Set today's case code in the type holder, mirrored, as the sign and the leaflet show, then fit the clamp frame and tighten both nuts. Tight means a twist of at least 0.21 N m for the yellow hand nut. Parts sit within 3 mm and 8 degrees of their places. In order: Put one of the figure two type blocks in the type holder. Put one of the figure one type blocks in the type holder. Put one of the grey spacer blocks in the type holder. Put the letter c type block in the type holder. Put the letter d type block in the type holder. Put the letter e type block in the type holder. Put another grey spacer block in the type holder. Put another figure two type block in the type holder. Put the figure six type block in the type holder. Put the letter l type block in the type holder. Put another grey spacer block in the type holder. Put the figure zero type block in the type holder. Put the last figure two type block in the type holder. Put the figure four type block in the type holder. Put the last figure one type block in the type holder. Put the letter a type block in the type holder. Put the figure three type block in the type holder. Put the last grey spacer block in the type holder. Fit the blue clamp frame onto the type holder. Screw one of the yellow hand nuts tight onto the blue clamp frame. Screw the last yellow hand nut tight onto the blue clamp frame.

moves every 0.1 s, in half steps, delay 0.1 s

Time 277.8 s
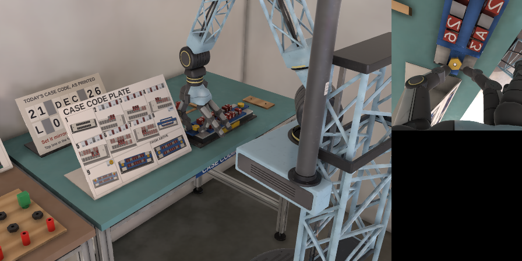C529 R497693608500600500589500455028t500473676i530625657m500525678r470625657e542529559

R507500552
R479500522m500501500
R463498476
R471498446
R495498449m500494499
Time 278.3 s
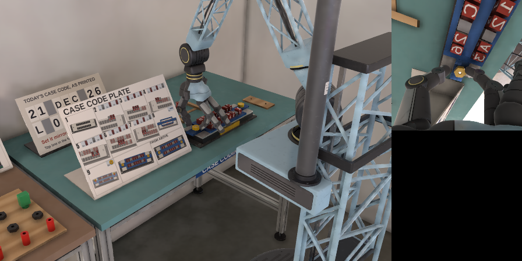C529 R496692613500600500589500455034t500473676i530625657m500531679r470625657e540530562

R521502478m500492498
R540500523m500497499
R536498552m500499500e513500532
R509500549m500501500
R480502523t500505499
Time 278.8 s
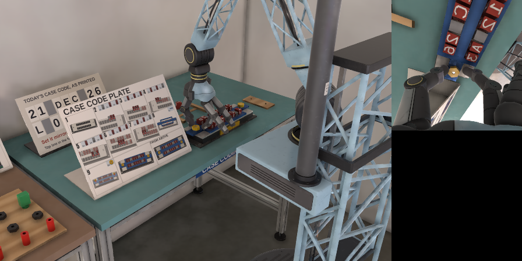C529 R501692615500600500589500455030t500471676i530625657m500524678r470625657e544529562

R461500475t500502500
R468500446
R494500451
R521502478m500494499
R537502524m500498500
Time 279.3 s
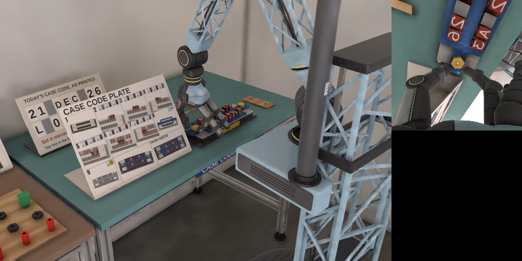C529 R497693608500600500589500455029t500474676i530625657m500526678r470625657e542529559

R536500552
R526502541
hold
Rt500504499
R500500500
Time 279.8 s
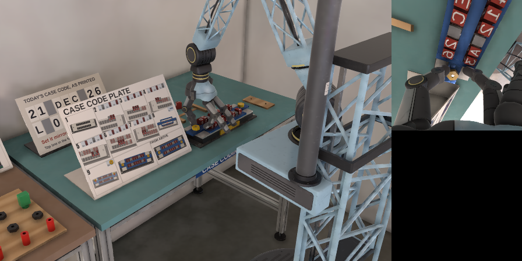C529 R502693615500600500589500455029t500472676i530625657m500524678r470625657e544529563

R498500503
R485500509t500504499
R469500508
R462502478t500500499
R469502449t500497500m500502500
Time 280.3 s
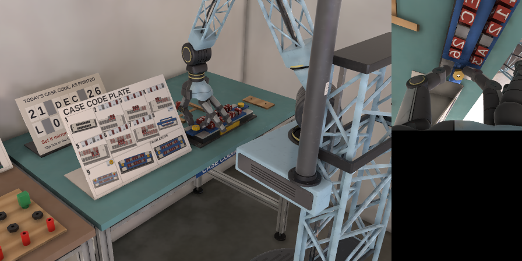C529 R498693616500600500589500455028t500475676i530625657m500526678r470625657e541530563

R483500453t500494501m500500499
R502500475
hold
R504498498t500498500
hold
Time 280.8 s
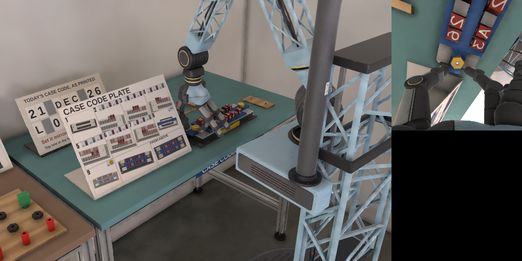C529 R496693608500600500589500455035t500470676i530625657m500528678r470625657e541529559

hold
hold
hold
R505500508499502497500
R508500517498504496500
R510500521496506495500
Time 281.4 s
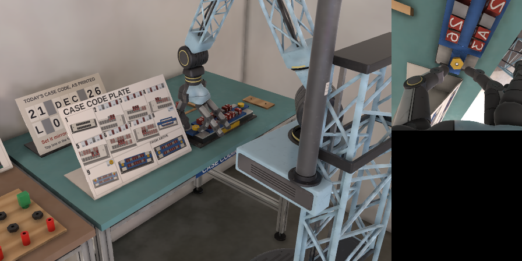C529 R497693609501600500589499454036t500469676i530625657m500529678r470625657e541529559

R511500519496504495500
R507500512499502497500
hold
hold
Rm500499500
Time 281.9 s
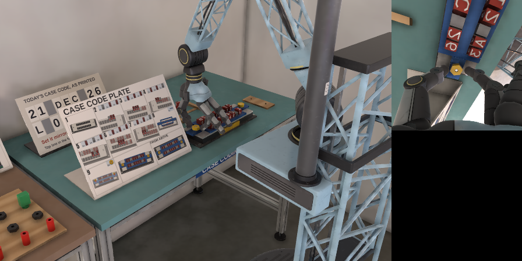C529 R498693613504600498588496452036t500469676i530625657m500529678r470625657e539530561

hold
R500502500t500502500m500498500
Rt500505500m500495500
Rm500495500
Rt500505500m500495500
Rt500501500m500499500
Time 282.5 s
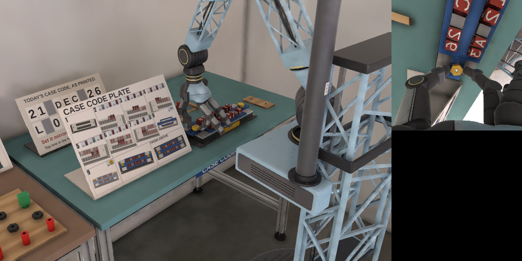C529 R498693613504600498588496452028t500473676i530625657m500524678r470625657e539531561

Rt500508497i500497503m500489496r500497502
Rt500515494i500495505m500478491r500493506
Rt500519493i500493506m500472488r500493506
Ri500492506m500474489r500492506
Ri500492506m500473489r500492506
Ri500492506m500474489r500492506
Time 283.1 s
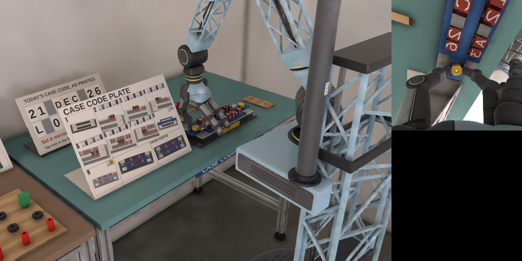C529 R498693613504600498588496452024t500475675i530616664m500522677r470616664e539531561

Ri500492505r500492505
Ri500492505r500492505
Ri500492505r500492505
Ri500492505m500475490r500492505
Ri500492505r500492505
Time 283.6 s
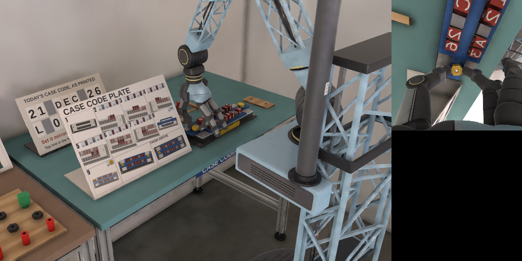C529 R498693613504600498588496452024t500475675i530606670m500522677r470606671e539531561

R500496500
hold
hold
R501498498500510500500t500517494i500499500r500501499
R501498498500516500500
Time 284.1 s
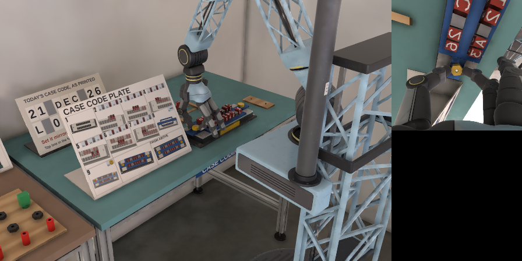C529 R498693613504600498587496451024t500475675i530599675m500522677r470598676e539531561

R501498498500518500500
R501498498500520500500i500497501r500498500
R501498498500520500500
R501498498500518500500t500517494r500496501
R501498498498512499500
